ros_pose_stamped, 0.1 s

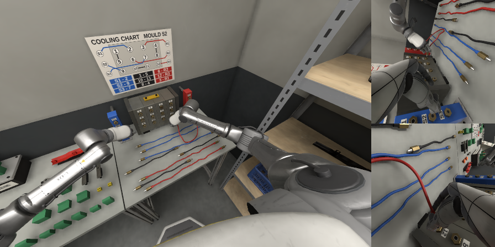R 740 -157 78, 68 -13 -72, -18 92 -33, 0, tips 18 40 122, 19 63 124, 7 47 72, -11 45 64. L 659 156 146, 63 12 -77, -19 98 0, 12, tips 16 -31 122, 18 -71 124, 7 -47 80, -11 -43 71. Base. Camera 133 -25 712, 65 -22 -73, -32 -95 0
right_pose: {position: {x: 0.7400, y: -0.1568, z: 0.0777}, orientation: {x: -0.147, y: 0.917, z: -0.126, w: 0.350}}
right_gripper: {position: 0.0000}
right_thumb: {thumb_x: 0.0179, thumb_y: 0.0402, thumb_z: 0.1223}
right_index: {index_x: 0.0188, index_y: 0.0635, index_z: 0.1238}
right_middle: {middle_x: 0.0070, middle_y: 0.0474, middle_z: 0.0719}
right_ring: {ring_x: -0.0108, ring_y: 0.0453, ring_z: 0.0635}
left_pose: {position: {x: 0.6593, y: 0.1562, z: 0.1456}, orientation: {x: -0.089, y: 0.936, z: 0.033, w: 0.339}}
left_gripper: {position: 0.0119}
left_thumb: {thumb_x: 0.0164, thumb_y: -0.0308, thumb_z: 0.1224}
left_index: {index_x: 0.0180, index_y: -0.0709, index_z: 0.1239}
left_middle: {middle_x: 0.0067, middle_y: -0.0468, middle_z: 0.0797}
left_ring: {ring_x: -0.0108, ring_y: -0.0434, ring_z: 0.0711}
base: {forward: 0.0000, left: 0.0000, turn_left: 0.000}

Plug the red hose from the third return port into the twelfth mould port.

right_pose: {position: {x: 0.7400, y: -0.1588, z: 0.0775}, orientation: {x: -0.148, y: 0.916, z: -0.129, w: 0.350}}
right_thumb: {thumb_x: 0.0180, thumb_y: 0.0438, thumb_z: 0.1208}
right_index: {index_x: 0.0194, index_y: 0.0592, index_z: 0.1222}
right_middle: {middle_x: 0.0070, middle_y: 0.0475, middle_z: 0.0715}
right_ring: {ring_x: -0.0108, ring_y: 0.0453, ring_z: 0.0630}
left_pose: {position: {x: 0.6592, y: 0.1562, z: 0.1457}, orientation: {x: -0.089, y: 0.936, z: 0.034, w: 0.339}}
left_gripper: {position: 0.0115}
left_thumb: {thumb_x: 0.0169, thumb_y: -0.0310, thumb_z: 0.1225}
left_index: {index_x: 0.0180, index_y: -0.0707, index_z: 0.1239}
left_middle: {middle_x: 0.0066, middle_y: -0.0470, middle_z: 0.0796}
left_ring: {ring_x: -0.0108, ring_y: -0.0433, ring_z: 0.0712}
base: {forward: -0.0001, left: 0.0000, turn_left: 0.000}
